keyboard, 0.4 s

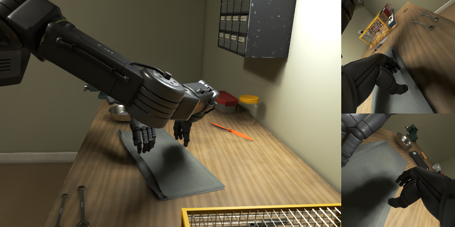R 48 380 899, -1 100 1, -38 -2 92, 44, tips 13 11 104, 18 68 105, 3 67 105, -11 68 102, -23 69 92. L -90 380 839, 0 100 -1, -38 1 92, 44, tips 12 -11 104, 18 -67 106, 3 -68 105, -11 -68 103, -23 -70 92. Camera 426, 1 31 95, 100 -3 0

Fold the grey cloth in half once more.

R> f26 s2 x1 L> d4 f25 s1
